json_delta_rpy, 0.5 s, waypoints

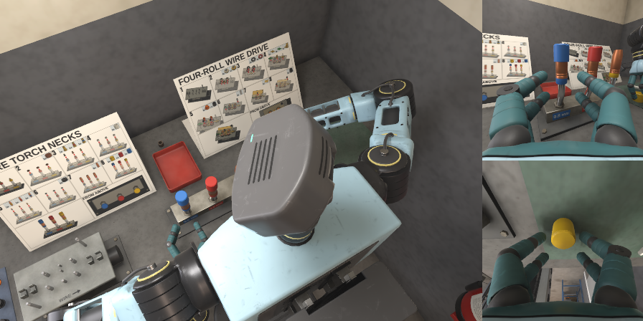R 318 -200 33, -26 1 -97, -3 -100 0, 47, tips 18 -31 131, 19 32 131, -19 31 132, -19 -31 131. L 290 151 120, 90 -38 22, -39 -92 0, 42, tips 19 29 131, 19 -30 132, -19 -29 131, -19 29 131. Base. Camera -88 165 1079, 45 -23 -86, -49 -87 -2

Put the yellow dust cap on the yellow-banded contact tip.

{"right": {"position": {"x": 1.5, "y": -0.7, "z": -0.4}, "grip": 0.34, "thumb": {"thumb_x": 0.0, "thumb_y": 5.0, "thumb_z": 0.0}, "index": {"index_x": 0.0, "index_y": -5.0, "index_z": 0.0}, "middle": {"middle_x": 0.0, "middle_y": -6.0, "middle_z": -1.0}, "ring": {"ring_x": 0.0, "ring_y": 5.0, "ring_z": 0.0}}, "left": {"position": {"x": -0.1, "y": -0.2, "z": 0.1}, "thumb": {"thumb_x": 0.0, "thumb_y": 0.1, "thumb_z": 0.0}, "index": {"index_x": 0.0, "index_y": 0.4, "index_z": -0.1}, "middle": {"middle_x": 0.0, "middle_y": 0.2, "middle_z": -0.3}, "ring": {"ring_x": 0.0, "ring_y": 0.3, "ring_z": 0.0}}, "base": {"forward": -0.1, "left": 0.0, "turn_left": 0.0}}
